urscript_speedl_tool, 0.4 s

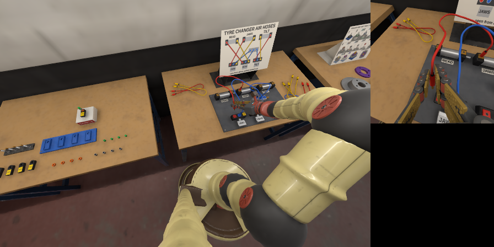R 331 701 461, -37 72 58, 84 -1 55, 12. Base. Camera 865, 0 91 42, 100 0 0

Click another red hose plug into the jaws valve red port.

speedl(in_tool([-0.080, 0.026, -0.123, -0.49, 1.01, 0.27]), a=5)
rq_move(255)
set_base([0.000, 0.000, 0.000])
